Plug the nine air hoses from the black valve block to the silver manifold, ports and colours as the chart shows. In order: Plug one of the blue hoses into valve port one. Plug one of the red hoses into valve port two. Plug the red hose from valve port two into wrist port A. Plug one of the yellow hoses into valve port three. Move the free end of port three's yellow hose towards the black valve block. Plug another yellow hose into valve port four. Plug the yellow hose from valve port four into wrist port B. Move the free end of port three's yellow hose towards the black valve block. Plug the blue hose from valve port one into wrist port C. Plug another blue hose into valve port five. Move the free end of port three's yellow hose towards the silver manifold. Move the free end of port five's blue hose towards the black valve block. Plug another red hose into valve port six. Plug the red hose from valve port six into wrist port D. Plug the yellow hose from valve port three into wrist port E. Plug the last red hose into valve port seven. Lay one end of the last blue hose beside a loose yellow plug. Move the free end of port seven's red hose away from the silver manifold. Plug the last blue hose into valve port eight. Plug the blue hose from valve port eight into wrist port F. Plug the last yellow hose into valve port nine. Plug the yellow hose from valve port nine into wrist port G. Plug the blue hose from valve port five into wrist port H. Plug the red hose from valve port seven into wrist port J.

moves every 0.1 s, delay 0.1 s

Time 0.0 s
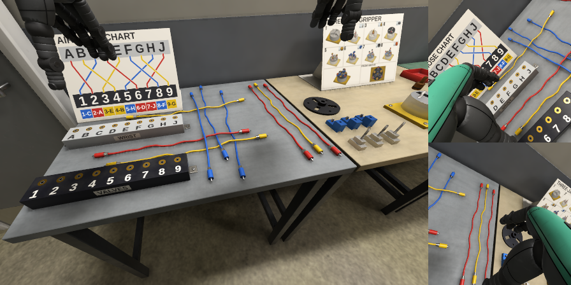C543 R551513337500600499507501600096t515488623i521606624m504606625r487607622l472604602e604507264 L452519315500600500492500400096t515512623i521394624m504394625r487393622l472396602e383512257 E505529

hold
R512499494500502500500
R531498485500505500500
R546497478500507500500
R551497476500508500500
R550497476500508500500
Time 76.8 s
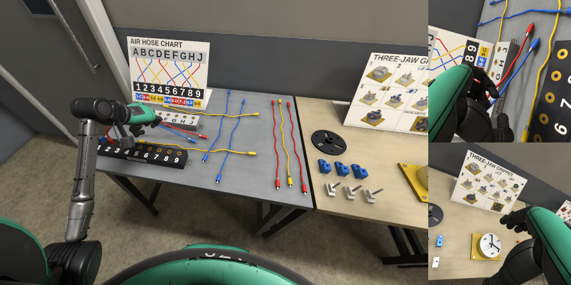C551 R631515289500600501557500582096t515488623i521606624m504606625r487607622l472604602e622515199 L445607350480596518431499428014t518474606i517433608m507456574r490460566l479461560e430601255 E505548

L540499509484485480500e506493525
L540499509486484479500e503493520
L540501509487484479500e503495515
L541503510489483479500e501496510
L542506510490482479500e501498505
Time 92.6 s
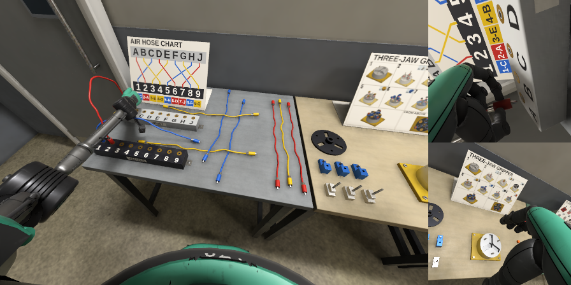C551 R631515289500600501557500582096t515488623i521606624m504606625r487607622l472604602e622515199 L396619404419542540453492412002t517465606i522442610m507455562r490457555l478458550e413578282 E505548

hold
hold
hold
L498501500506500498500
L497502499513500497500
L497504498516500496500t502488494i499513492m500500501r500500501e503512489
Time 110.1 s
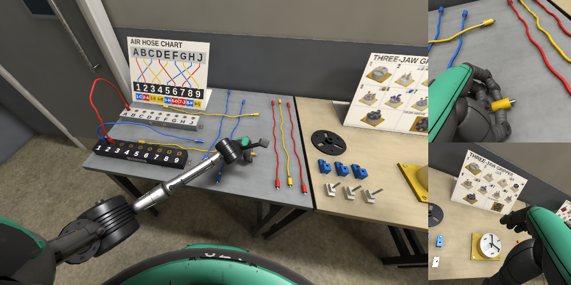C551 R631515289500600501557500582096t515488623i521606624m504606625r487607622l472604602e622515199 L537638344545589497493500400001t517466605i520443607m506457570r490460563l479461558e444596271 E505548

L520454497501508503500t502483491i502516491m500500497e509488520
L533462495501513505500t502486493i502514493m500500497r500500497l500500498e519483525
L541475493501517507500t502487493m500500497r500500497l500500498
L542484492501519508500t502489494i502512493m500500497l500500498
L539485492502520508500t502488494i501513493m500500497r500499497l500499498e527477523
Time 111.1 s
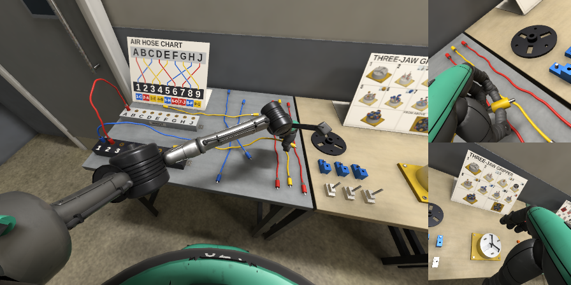C551 R631515290500600501557500582096t515488623i521606624m504606625r487607622l472604602e622515199 L568611337519597486441500420001t518466606i519443608m506455563r490459557l478459552e463571295 E505548

L506462491505519506500r499499499l500499499e501461522
L501459492506519505500e499469515
L496460492506519505500
L494459493505519505500
L493460493506519504500t503481488i504519487r500499500
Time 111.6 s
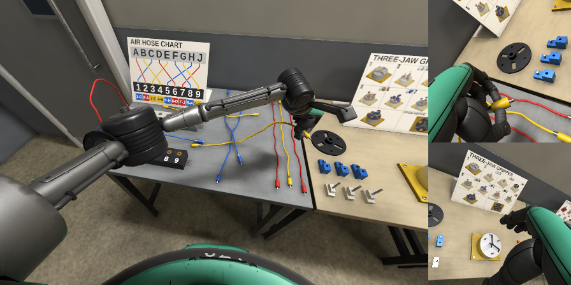C551 R631515290500600501557500582096t515488623i521606624m504606625r487607622l472604602e622515199 L568592333506599492418500443001t518465606i518443608m506455563r490458556l478458551e463556303 E505548

L494460493506519504500t503479487i505521486
L494461493506519504500i505521485
L494460492507519503500
L494461492507519502500t502480488i504519487
L493460493507518502500t502484491i504516490r500499499
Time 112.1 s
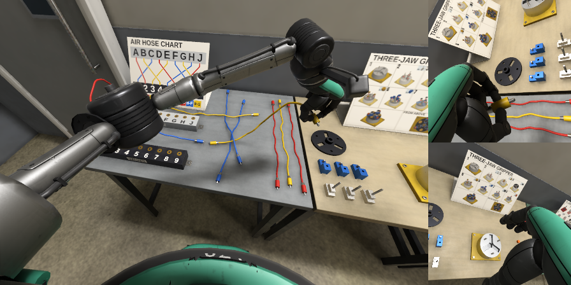C551 R631515290499600501557500582096t515488623i521606624m504606625r487607622l472604602e622515199 L564572330500600503404501473001t518466606i518443608m506455563r490457556l478458551e462547306 E505548

L492461492507518502500t502486492i503514491m500499499
L490461492507519501500t501490495i502511494
L486463491507519501500t501491495
L480464490508519500500t501489494e486484505
L469468488507519500500t501487493i503514492
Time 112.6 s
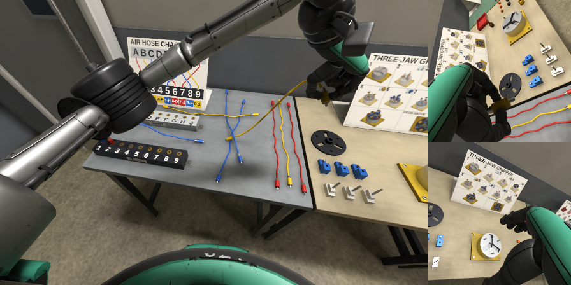C551 R631515289499600501557500582096t515488623i521606624m504606625r487607622l472604602e622515199 L557551326502598518400500509002t518466606i518442608m506454562r490457555l478458551e459538308 E505548

L457473486507518499500t502485491i504516490m500501501
L448483485506517499500t502482490i504518488
L444493486505517499500t502480488i504519486
L442499487505516499500t503478487i505521485
L441502486505516499500
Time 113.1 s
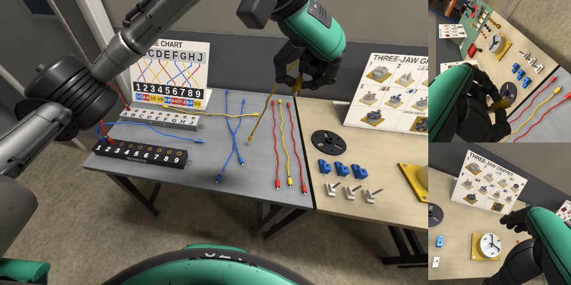C551 R631515289499600501557500582096t515488623i521606624m504606625r487607622l472604602e622515199 L534545320510596526406501535001t518466606i519443608m506455563r490457555l478458551e439542308 E505548

L441502486504516499500
L441503486504516499500
L441503486504516498500
L441503486503516498500
L441502486503516498500e454511473
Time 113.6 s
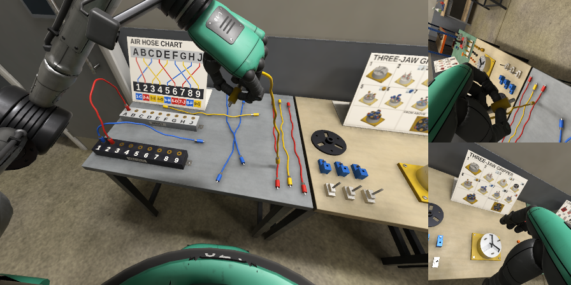C551 R631515289499600501557500582096t515488623i521606624m504606625r487607622l472604602e622515199 L505545312523593530420500560001t518466606i518443608m506455563r490457555l478458551e414551299 E505548

L441502486503516497500e453509468
L442505487503516497500
L442510488503515497500
L445518492503512497500
L449528496502509497500
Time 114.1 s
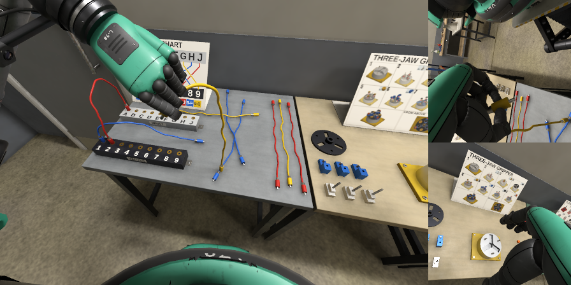C551 R631515289499600501557500582096t515488623i521606624m504606625r487607622l472604602e622515199 L477549306537588529438500578001t518466606i518443608m506455563r490457555l478458551e392555280 E505548

L457539500502504497500
L465547504502499496500
L472552508502496496500
L475553512502495497500
L475549516503493496500
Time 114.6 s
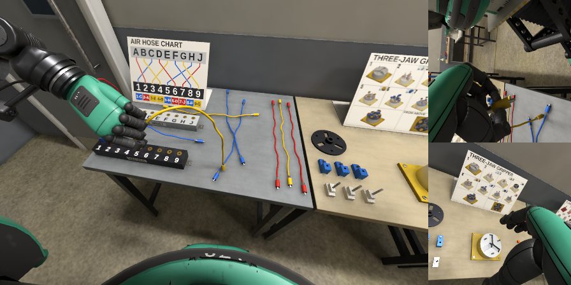C551 R631515289499600501557500582096t515488623i521606624m504606625r487607622l472604602e622515199 L459574310543584534437501578001t518466606i518443608m506455563r490457555l478458551e379557254 E505548

L473544519505489496500
L472536519505485495500
L474527517506482496500
L476519517506481496500
L478515516506481497500
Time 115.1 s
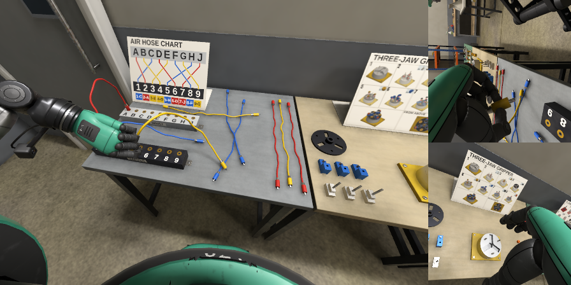C551 R631515289499600501557500582096t515488623i521606624m504606625r487607622l472604602e622515199 L447588318539577551420500561001t518466606i518443608m506455563r490457555l478458551e383568236 E505548

L479512516506480496500
L479510516506480497500
L479509516507480497500
L479508516507481498500
L479508516507481498500e512511481
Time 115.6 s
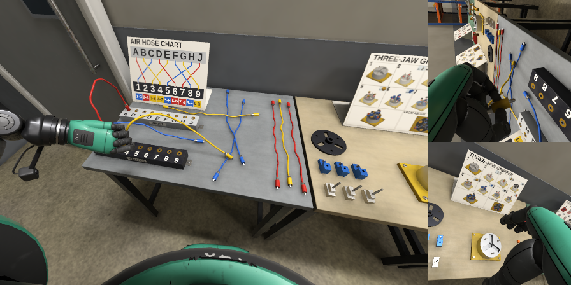C551 R631515289500600501557500582096t515488623i521606624m504606625r487607622l472604602e622515199 L435593327523568570405500531001t518466606i518443608m506455563r490456555l478458551e390577225 E505548

L479508517507481499500
L483507513506485499500
L491503507
L498500502501497500500t502480488i504519486
Lt502484491i503516490m500499499
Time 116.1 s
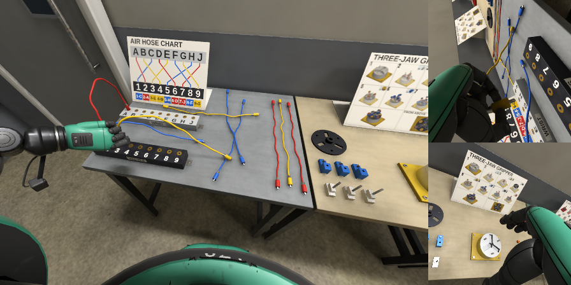C551 R631514289500600501557500582096t515488623i521606624m504606625r487607622l472604602e622515199 L428595333509562578401500511001t517466606i519443608m506455563r490456555l478458551e393580220 E505548

Lt501489494i502512493m500499498r500499499l500499499
Lt502491495i502510494m500499499r500500499l500500499
hold
Lr500500501l501501501
hold
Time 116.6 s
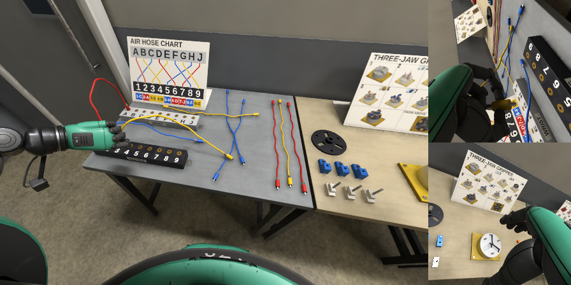C551 R631515289500600501557500582096t515488623i521606624m504606625r487607622l472604602e622515199 L428595333508562578401500511002t516466606i522443608m506454562r490456555l478458550e393580220 E505548

hold
hold
L491503506503493500500t504491495m500501501
L483506513506485499500
L479509516508481499500t504489495i498512493r500501500
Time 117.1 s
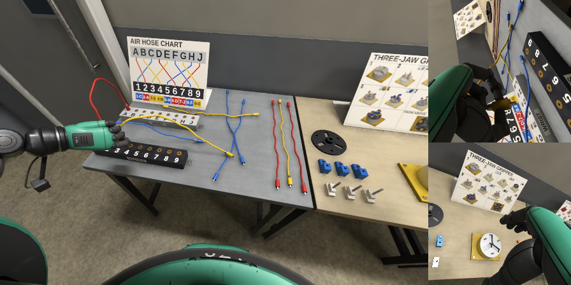C551 R631515289500600501557500582096t515488623i521606624m504606625r487607622l472604602e622515199 L425596335501559580400500501002t517466606i522443608m506455562r490456556l478458551e395582218 E505548

L479510517508481500500t504487493i499514491
L478511518507481501500t504484491i499516489
L478513520507481502500t505482489i501518488
L476520523507482502500t505480488i503519487
L476527525506484502500t505478486i504521485
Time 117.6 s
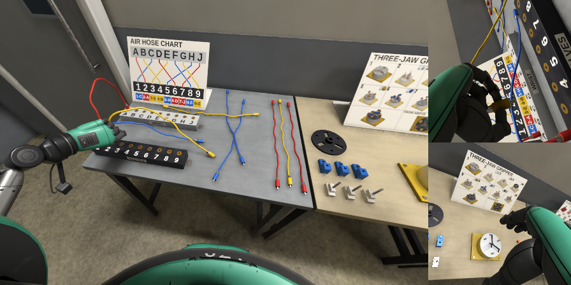C551 R631515289500600501557500582096t515488623i521606624m504606625r487607622l472604602e622515199 L412603345474549583405500470002t519466606i518443607m506455563r490457556l478458551e403588217 E505548

L481531522504489501500t503478486i505520486
L489529517502494501500
L495519510
hold
hold
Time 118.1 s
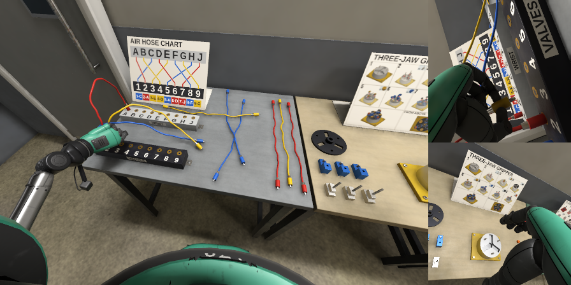C551 R631514289500600501557500582096t515488623i521606624m504606625r487607622l472604602e622515199 L406614352464546582408500460001t520466606i519443607m506455563r490457556l478458551e406591222 E505548

Lt502482490i504517489r500499499
Lt501487493i503513492m500499499l500499499
Lt500491496i502510495
hold
hold
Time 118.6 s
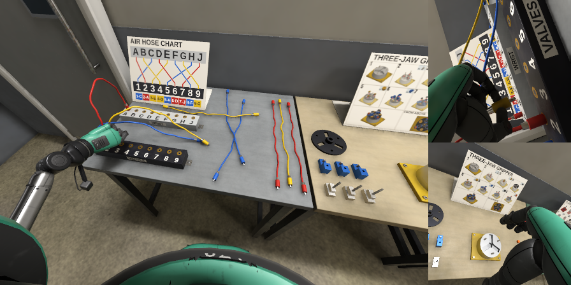C551 R631515289500600501557500582096t515488623i521606624m504606625r487607622l472604602e622515199 L406614352464546582408500460003t519466606i518443608m506454562r490456555l478457550e406591222 E505548

L500500500
hold
hold
hold
hold
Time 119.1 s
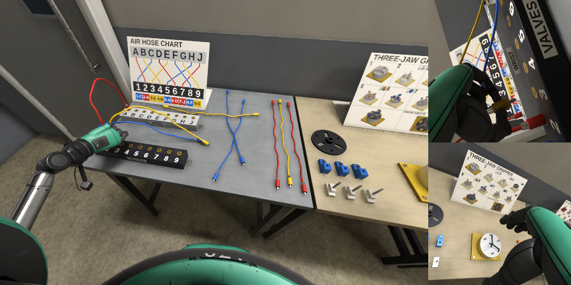C551 R631515289500600501557500582096t515488623i521606624m504606625r487607622l472604602e622515199 L406614352464546582408500460003t519466606i519443608m506454562r490456555l478457550e406591222 E505548

Lt501490495i502510494m500501501l500501501
hold
hold
hold
hold
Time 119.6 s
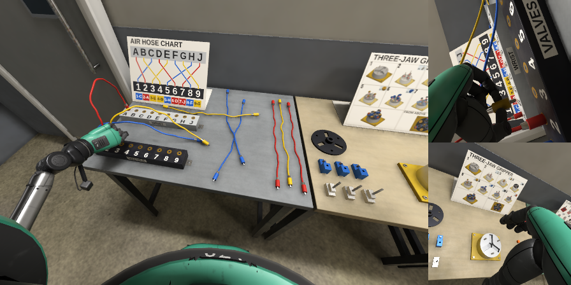C551 R631515289500600501557500582096t515488623i521606624m504606625r487607622l472604602e622515199 L406614352464546582408500460002t518466606i519443608m506455563r490456555l478458551e406591222 E505548

hold
hold
hold
hold
hold
hold
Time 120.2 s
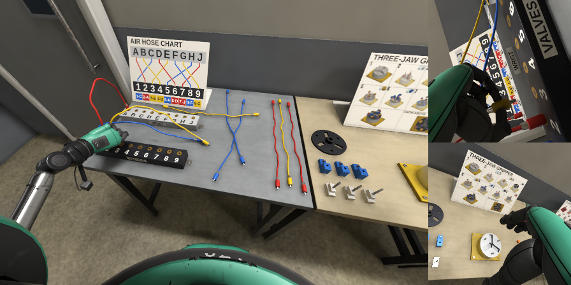C551 R631515289500600501557500582096t515488623i521606624m504606625r487607622l472604602e622515199 L406614352464546582408500460002t518466606i519443608m506455563r490456555l478458551e406591222 E505548

hold
hold
hold
hold
hold
hold
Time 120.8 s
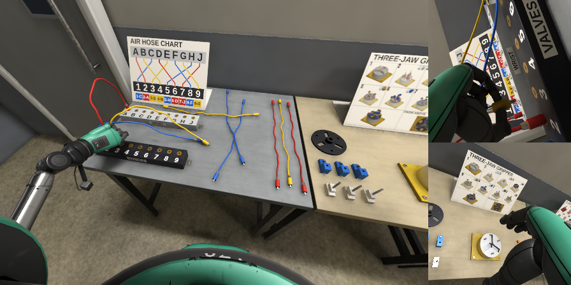C551 R631515289500600501557500582096t515488623i521606624m504606625r487607622l472604602e622515199 L406614352464546582408500460002t518466606i519443608m506455563r490456555l478458551e406591222 E505548

hold
hold
hold
hold
hold
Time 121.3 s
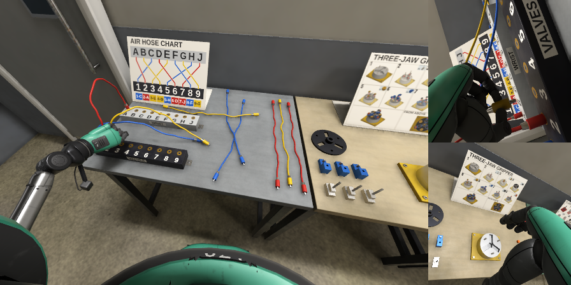C551 R631515289500600501557500582096t515488623i521606624m504606625r487607622l472604602e622515199 L406614352464546582408500460002t518466606i519443608m506455563r490456555l478458551e406591222 E505548

hold
hold
hold
hold
hold
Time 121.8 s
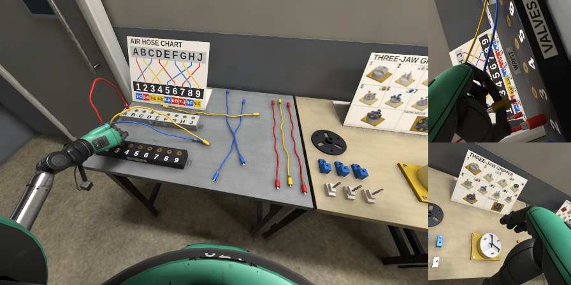C551 R631515289500600501557500582096t515488623i521606624m504606625r487607622l472604602e622515199 L406614352464546582408500460002t518466606i519443608m506455563r490456555l478458551e406591222 E505548

hold
hold
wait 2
L501505500507501500500
L502510500513501500500
L500514499516500499500t502489495i502512493r499500501l501500500
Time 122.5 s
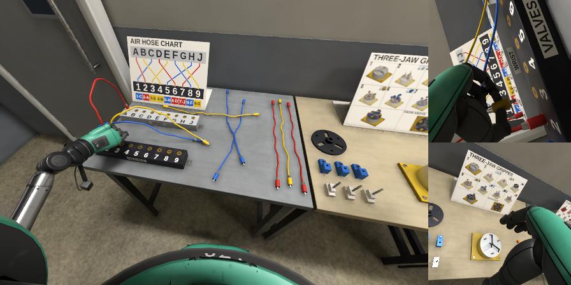C551 R631515289500600501557500582096t515488623i521606624m504606625r487607622l472604602e622515199 L407615352465539585408503461002t518466606i519443608m506455563r490456555l478458551e407591220 E505548

L500512499515499499500t502490495i501511493
L500508500510499500500i500511493
hold
hold
hold
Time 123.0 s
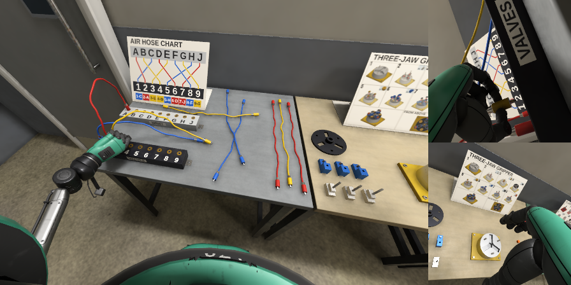C551 R631515289499600501557500582096t515488623i521606624m504606625r487607622l472604602e622515199 L407618352465526590408509461002t518466606i521443608m506455563r489456556l478458551e415596219 E505548

hold
hold
hold
hold
hold
